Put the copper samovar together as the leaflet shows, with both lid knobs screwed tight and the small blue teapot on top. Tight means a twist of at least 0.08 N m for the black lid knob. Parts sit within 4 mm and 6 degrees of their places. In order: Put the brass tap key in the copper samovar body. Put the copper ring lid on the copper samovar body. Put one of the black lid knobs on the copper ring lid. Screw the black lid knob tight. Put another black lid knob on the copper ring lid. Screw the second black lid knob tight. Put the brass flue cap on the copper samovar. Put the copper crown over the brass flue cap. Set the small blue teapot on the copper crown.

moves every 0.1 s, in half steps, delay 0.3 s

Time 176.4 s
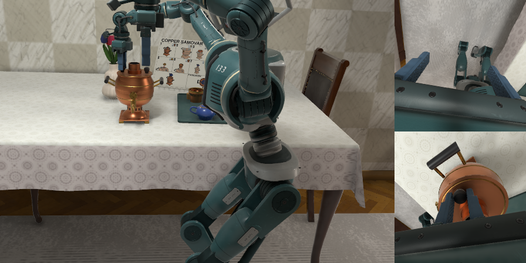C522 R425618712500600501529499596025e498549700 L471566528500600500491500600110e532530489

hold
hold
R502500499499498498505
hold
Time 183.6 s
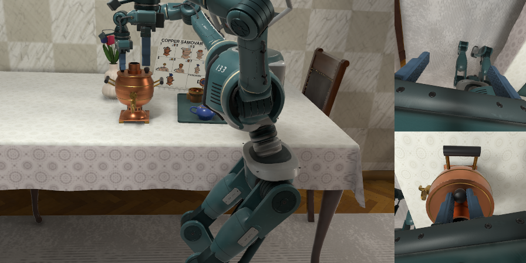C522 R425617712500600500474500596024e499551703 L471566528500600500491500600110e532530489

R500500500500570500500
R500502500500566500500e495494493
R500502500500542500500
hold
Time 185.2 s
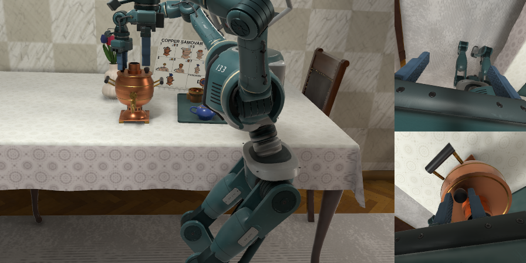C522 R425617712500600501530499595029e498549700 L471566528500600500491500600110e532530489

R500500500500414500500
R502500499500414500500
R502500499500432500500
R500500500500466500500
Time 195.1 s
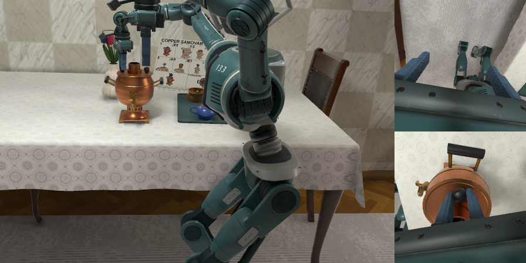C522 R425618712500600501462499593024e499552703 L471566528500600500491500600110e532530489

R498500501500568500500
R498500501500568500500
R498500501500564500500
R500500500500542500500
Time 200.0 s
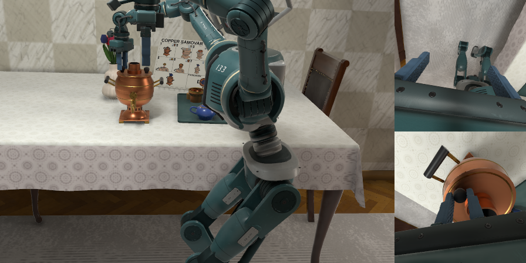C522 R425618712501600501552499585027e497548699 L471566528500600500491500600110e532530489

R500500500500448500500
R500500500500422500500
R500500500500414500500
R500500500500414500500
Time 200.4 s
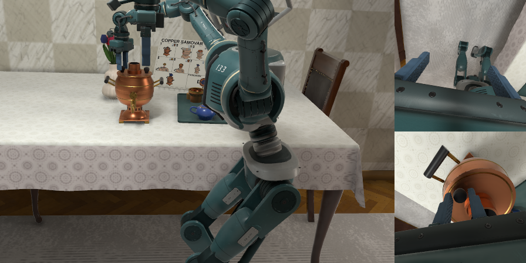C522 R425617712501600501548499587030e498548699 L471566528500600500491500600110e532530489

R500500500500414500500
R500500500500414500500
R500500500500414500500
R500500500500432500500
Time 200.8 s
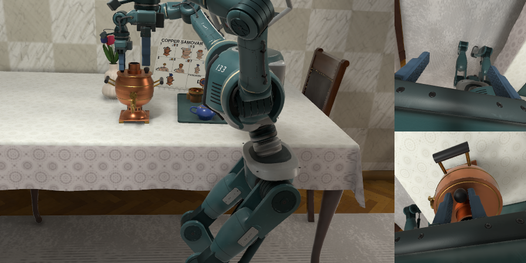C522 R425617712500600501492499600030e499551702 L471566528500600500491500600110e532530489

R500500500500464500500
hold
hold
R500500500500502500497
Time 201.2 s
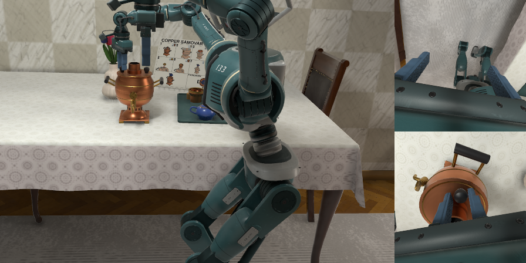C522 R425617712500600501439499579030e500553704 L471566528500600500491500600110e532530489

hold
R500500500500500500497
hold
R500500500500500500497
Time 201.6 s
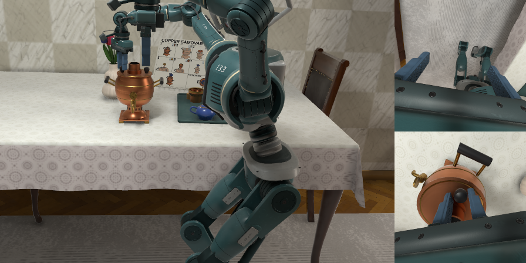C522 R425617712500600501436499577027e500554705 L471566528500600500491500600110e532530489

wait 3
R500500500500528500500
R500500500500556500500
R500500500500568500500
R501500502500568500500
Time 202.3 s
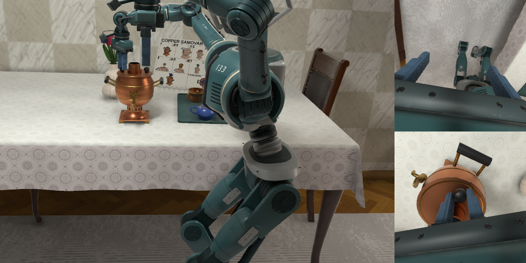C522 R425617712500600501436499577025e500554705 L471566528500600500491500600110e532530489

R500500500500568500500
R500500500500570500500
R500500500500570500500
R500498500500568500500e498494494
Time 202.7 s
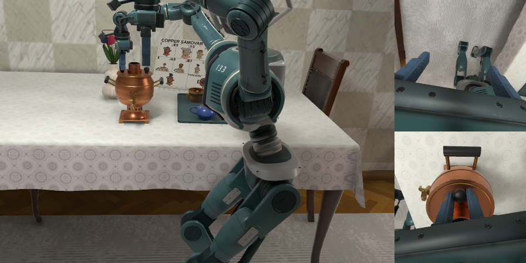C522 R425617712500600501474499597025e499552703 L471566528500600500491500600110e532530489

R500498500500568500500
R500500500500564500500
R500500500500542500500
hold
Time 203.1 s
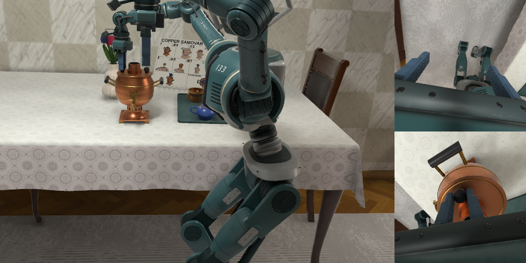C522 R425617712500600501523499597025e498550701 L471566528500600500491500600110e532530489

R500498500
hold
hold
hold
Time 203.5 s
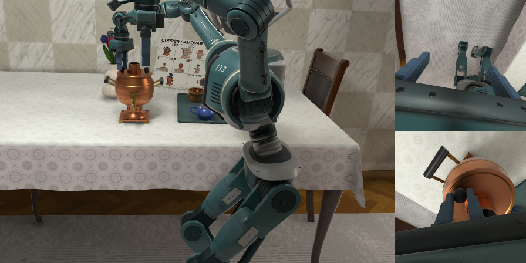C522 R425618712501600501552499585025e498548699 L471566528500600500491500600110e532530489

hold
hold
hold
R500498500500500500505
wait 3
R500500500500482500500
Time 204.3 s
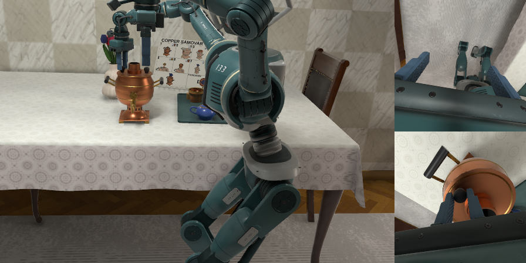C522 R425617712501600501552499586029e498548700 L471566528500600500491500600110e532530489

R500500500500448500500
R500502500500424500500
R502502499500414500500
R502502499500414500500
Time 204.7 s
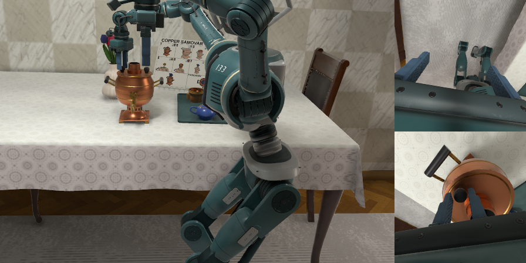C522 R425617712500600501544499590030e498549700 L471566528500600500491500600110e532530489

R500500500500414500500
R501500502500414500500
R498500501500414500500
R498500501500432500500
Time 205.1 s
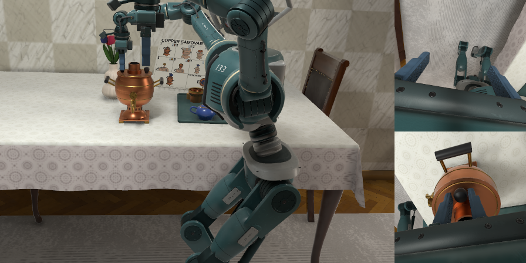C522 R425617712500600501485499599030e499551703 L471566528500600500491500600110e532530489

R498500501500464500500
R500500500
hold
R500500500500502500497
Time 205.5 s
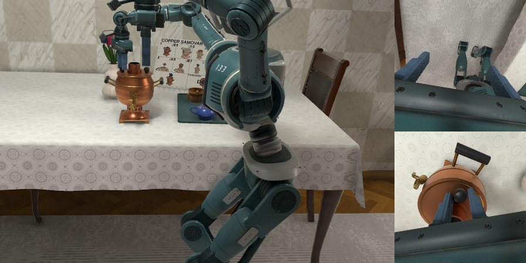C522 R425617712500600501437499577030e500554705 L471566528500600500491500600110e532530489

R500500500
R500500500500500500497
hold
R500500500500500500497
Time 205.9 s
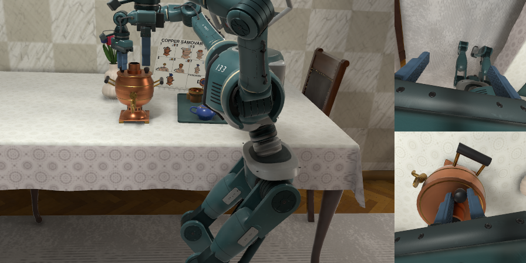C522 R425617712499600501436499577027e500554705 L471566528500600500491500600110e532530489

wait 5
R500502500
hold
hold
R500502500499528498500
R502502499500556500500
R502502499500568500500
R502502499500568500500
R500502500500570500500
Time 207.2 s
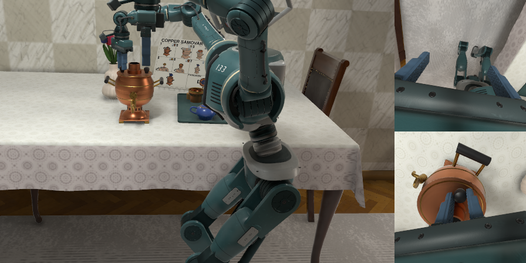C522 R425617712500600501441499581024e499554705 L471566528500600500491500600110e532530489

R500502500500568500500
R500502500499568498500
R500502500499568498500
R502502499500570500500
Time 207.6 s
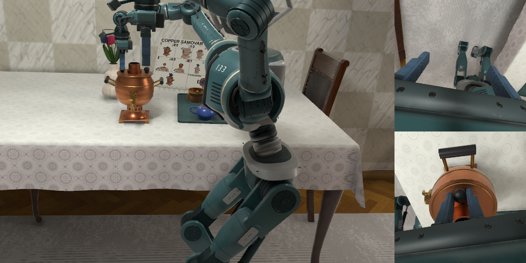C522 R425617712500600501487499599024e499551703 L471566528500600500491500600110e532530489

R503502501500564500500
R503502501500542500500
hold
hold
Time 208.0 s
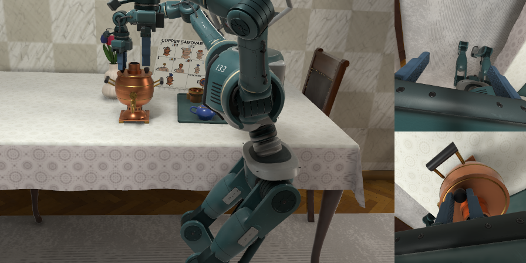C522 R425617712500600500535499594024e498549700 L471566528500600500491500600110e532530489

hold
R500504500500500500505
R501506502500494500500
R500504500500464500500
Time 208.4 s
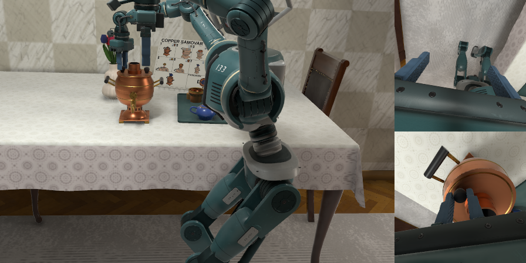C522 R425617712500600500552500585024e498548699 L471566528500600500491500600110e532530489

R499500498500432500500
R499500498500414500500
R498500501500412500500
R498500501500412500500
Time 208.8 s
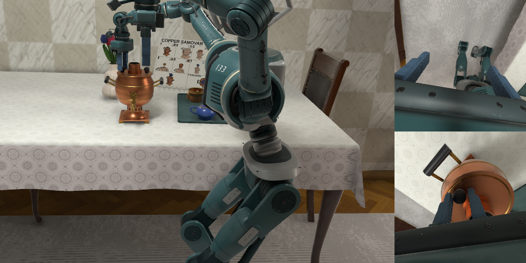C522 R425618712500600500538500593029e498549700 L471566528500600500491500600110e532530489

R498500501500412500500
R500500500500412500500
R500500500500418500500
R499500498500448500500
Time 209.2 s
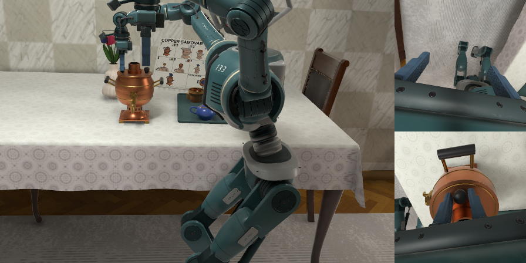C522 R425618712500600500476500597029e499552703 L471566528500600500491500600110e532530489

hold
hold
R500500500500500500497
hold
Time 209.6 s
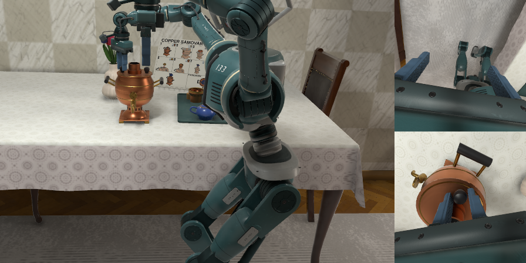C522 R425618712500600500435499576029e499554705 L471566528500600500491500600110e532530489

R500500500500500500497
R500500500500500500497
hold
R500500500500500500497
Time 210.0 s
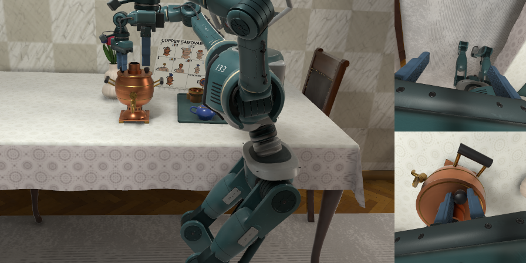C522 R425618712500600500434499575026e499554705 L471566528500600500491500600110e532530489

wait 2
R500500500500524500500
R501500502500546500500
R501500502500556500500
R501500502500556500500
R500500500500556500500
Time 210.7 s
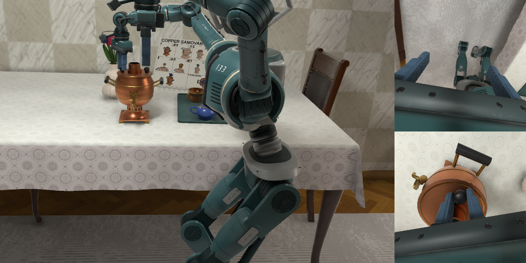C522 R425618712500600500443499582025e499554705 L471566528500600500491500600110e532530489

R502500499500558500500
R500500500500558500500
R500500500500556500500
R502500499500556500500
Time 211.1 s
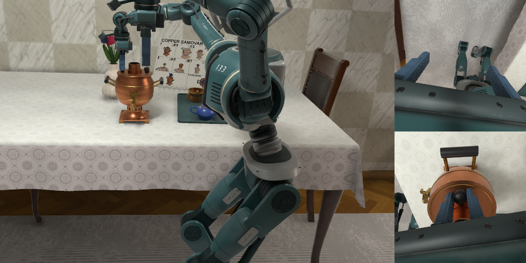C522 R425618712500600501480499598025e499552703 L471566528500600500491500600110e532530489

R501500497500556500500e498496494
R501500497499556498500
R503500497499552498500
R502500499500534500500
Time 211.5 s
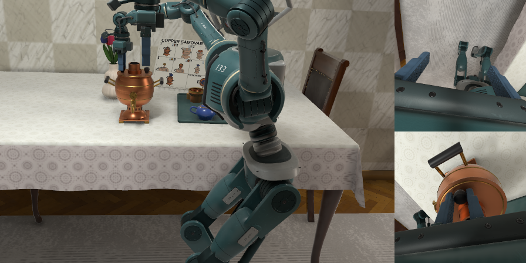C522 R425618712500600501521499598025e498550701 L471566528500600500491500600110e532530489

hold
hold
hold
R502500499500498500505
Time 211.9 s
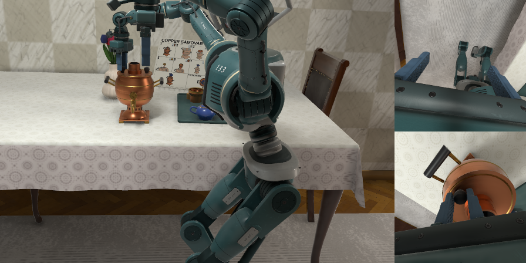C522 R425618712500600500549500587025e498549700 L471566528500600500491500600110e532530489

hold
R500498500500500500500
hold
R500500500500476500500
R500500500500432500500
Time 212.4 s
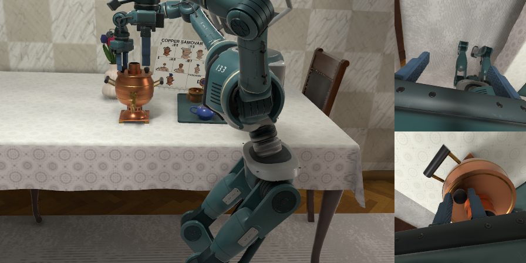C522 R425618712500600500548500587030e498549700 L471566528500600500491500600110e532530489

R500500500500400500500
R500500500500388500500
R500500500500386500500
R500500500500386500500
